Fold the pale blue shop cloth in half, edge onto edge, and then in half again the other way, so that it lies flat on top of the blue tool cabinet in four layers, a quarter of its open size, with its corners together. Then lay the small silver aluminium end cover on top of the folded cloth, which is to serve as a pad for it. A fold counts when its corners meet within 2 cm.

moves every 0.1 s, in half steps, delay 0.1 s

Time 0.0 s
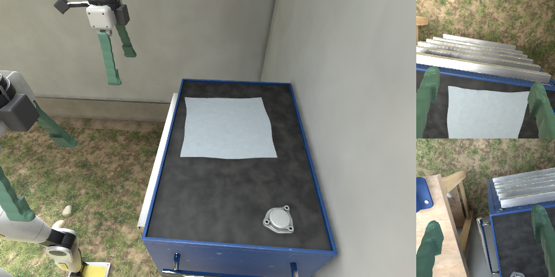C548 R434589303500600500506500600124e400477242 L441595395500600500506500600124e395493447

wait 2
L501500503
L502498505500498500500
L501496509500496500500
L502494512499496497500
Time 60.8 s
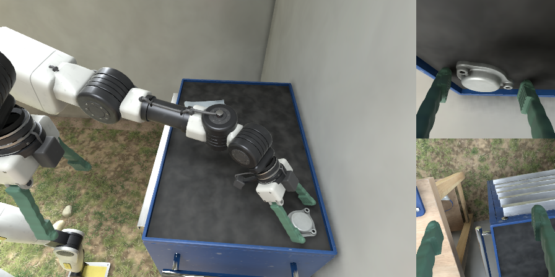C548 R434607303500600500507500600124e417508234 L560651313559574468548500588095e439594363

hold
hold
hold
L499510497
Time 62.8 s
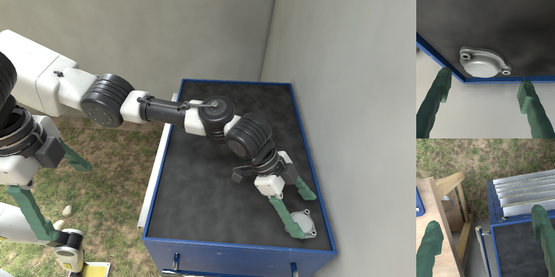C548 R434607303500600500507500600124e417508234 L559647313559574468548500588095e439598365

L508530497
L504526500
L500524500
L500514500
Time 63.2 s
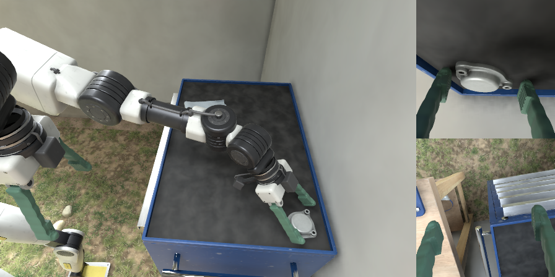C548 R434607303500600500506500600124e417508234 L560651312559574468548500588095e439595364

hold
hold
L503506499501500503494
L505498498
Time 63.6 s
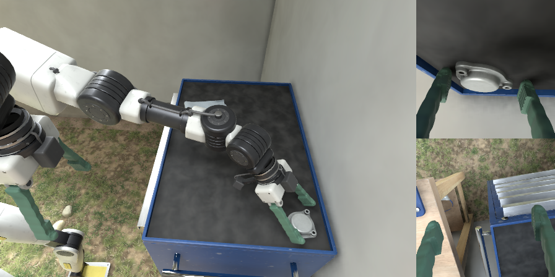C548 R434607303500600500507500600124e417508234 L560651312559574468548500588095e440593363

L514494497500498500500e503466486
L513496494e506458481
L502502494500500500500e502470484
L500504496
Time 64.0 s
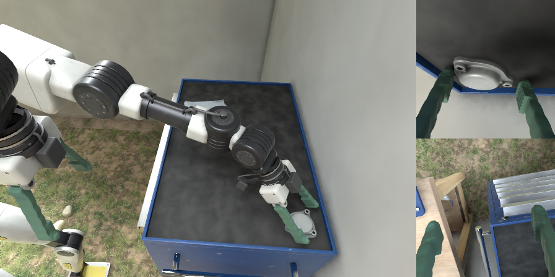C548 R434607303500600500506500600124e416508234 L562651311559574467548501588089e441586360

hold
hold
hold
L500504500500500500478
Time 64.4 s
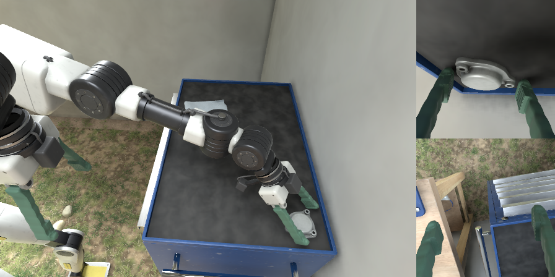C548 R434607303500600500507500600124e417508234 L562651311559574468548500588088e440586359

hold
hold
hold
hold
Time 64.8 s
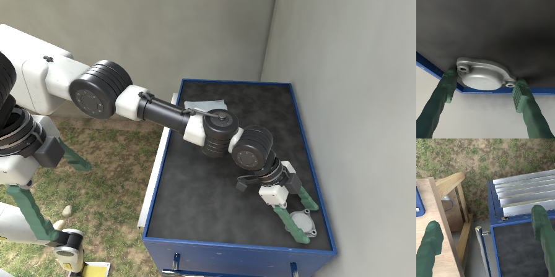C548 R434607303500600500507500600124e417508234 L562651311559574468548500588078e440586359

L499504502
L499502502
L499490504e496536511
L494478504e493558517
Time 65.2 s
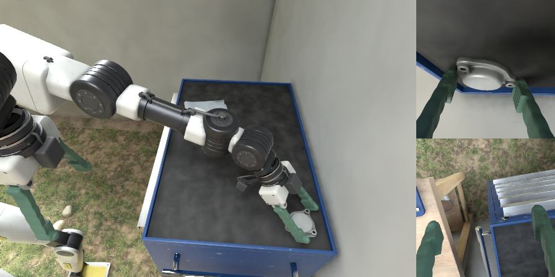C548 R434608303500600500507500600124e417508234 L561650312559574468547500588078e440589360

L487466506
L481454510e491550527
L478452513e495534528
L484470507
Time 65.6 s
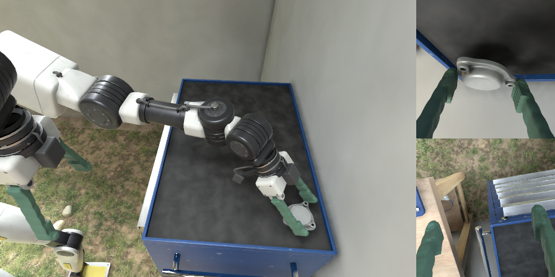C548 R434607303500600500507500600124e416508234 L557640314559574468547500588078e438600366

hold
hold
hold
hold
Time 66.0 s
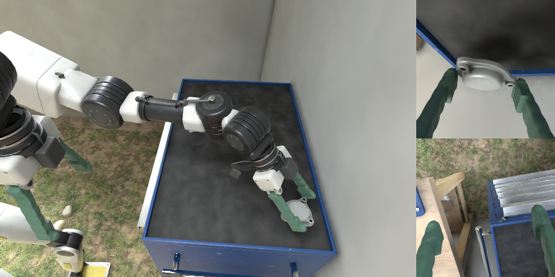C548 R434607303500600500507500600124e417508234 L557640314559574468548500588078e438601366

Le506490507
Le511482515
Le511478515
Le512476513
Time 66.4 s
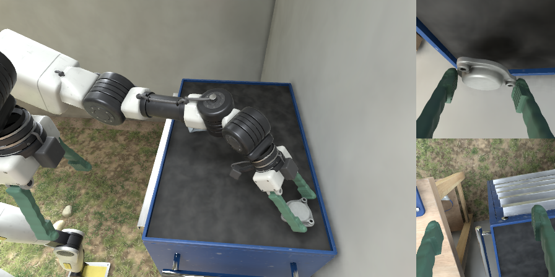C548 R434607303500600500507500600124e417508234 L557640314559574468547500588078e439598369

Le513474512
Le512476509
Le510476508
Le509474506
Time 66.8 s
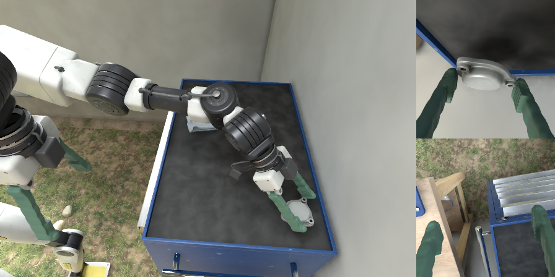C548 R434607303500600500506500600124e417508234 L557640314559574468548500588078e441593371

Le509472504
hold
Le506476500
Le509468499
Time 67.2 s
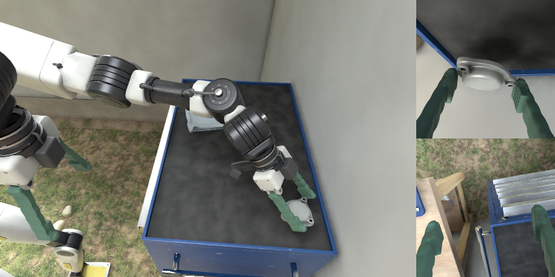C548 R434607303500600500507500600124e417508234 L557640314559574468548500588078e443588372

hold
Le506476496
hold
Le504476495
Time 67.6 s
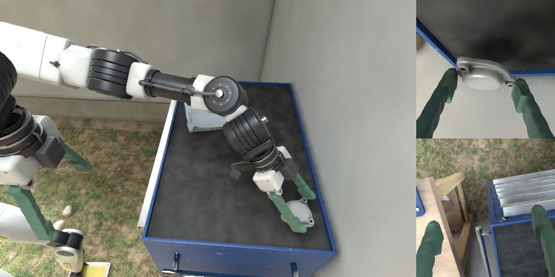C548 R434607303500600500507500600124e416508234 L557640314559574468548500588078e444583372

hold
L497496507e504486506
L487496523e506510545
L479494537
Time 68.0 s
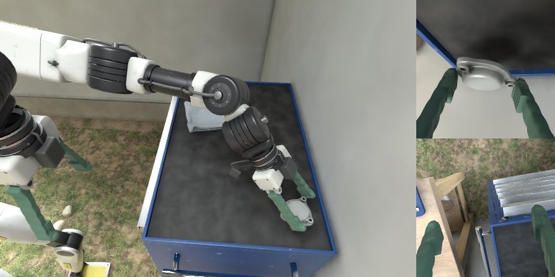C548 R434607303500600500506500600124e417508234 L556639316559574468547500588078e444582376

L473496547
L467492560
L461492571
L457492575
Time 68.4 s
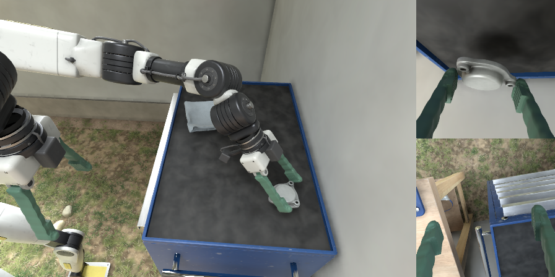C548 R434607303500600500507500600124e417508234 L548638331560574468547500588078e442590396

L453492580
L454494583
L454494583e472510586
L454496583
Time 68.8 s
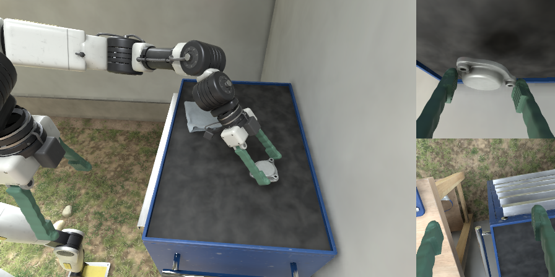C548 R434608303500600500507500600124e417508234 L537637349560574468547500588078e436595417

L454496583
L454496583e460498579
L452500582e458492578
L454500583
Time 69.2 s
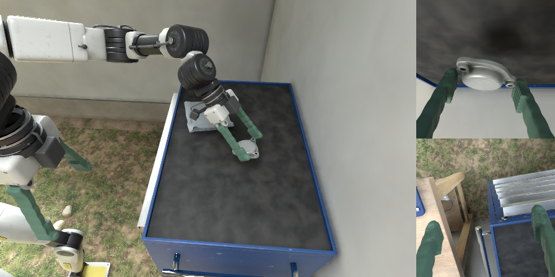C548 R434607303500600500506500600124e417508234 L528636365559574468548500588078e427595435

L454502583
L455502581
L454506583
L454508583
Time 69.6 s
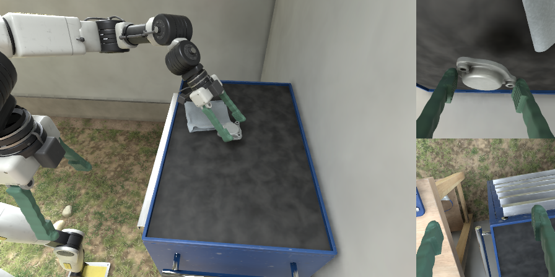C548 R434607303500600500506500600124e417508234 L518637384559574468548500588078e414596451

L455510581
L455514579
L455520579
L457532575
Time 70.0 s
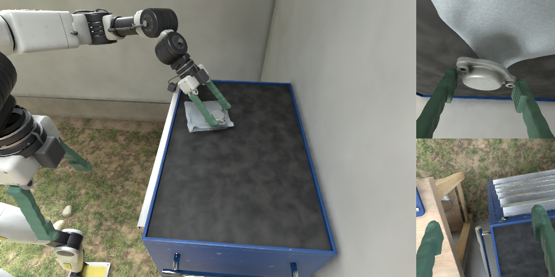C548 R434607303500600500507500600124e417508234 L507641401559574468548500588078e399594463

L463544567
L476540544
L490530520500500500512
L498518506
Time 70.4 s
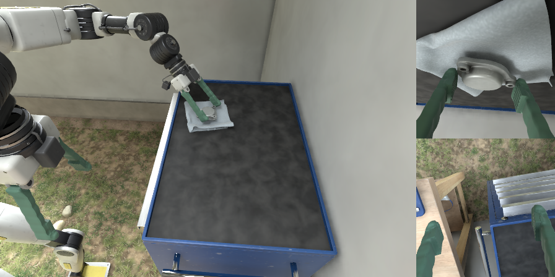C548 R434607303500600500506500600124e417508234 L502649412559574468548500588079e390594469

hold
hold
L498500499
hold
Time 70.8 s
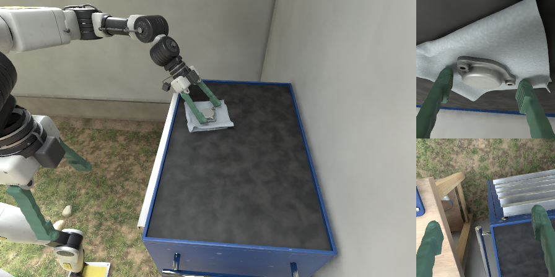C548 R434607303500600500506500600124e417508234 L501650412559574468548500588090e389594469

hold
L498480499
L494454500500500500503
L479428498502500501503
L465414495500500500512
